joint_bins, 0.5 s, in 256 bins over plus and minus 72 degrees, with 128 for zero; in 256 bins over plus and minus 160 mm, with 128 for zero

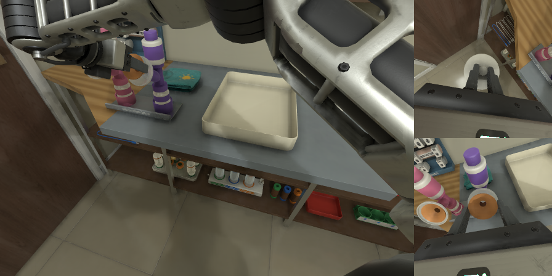R joints 115 -12 -121 58 -103 87 -75, 614 -22 204, 64 -51 -58, -63 -78 -1, 61. L joints 116 53 -108 84 84 -65 38, 607 331 200, 57 4 -82, 7 -100 1, 19. Torso joints 375. Base. Head -21 43. Camera 117 -30 393, 68 -26 -68, -36 -93 0

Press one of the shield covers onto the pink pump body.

126 129 127 126 127 126 127 118 128 128 128 128 128 128 128 0 128 128 128 128 128 128
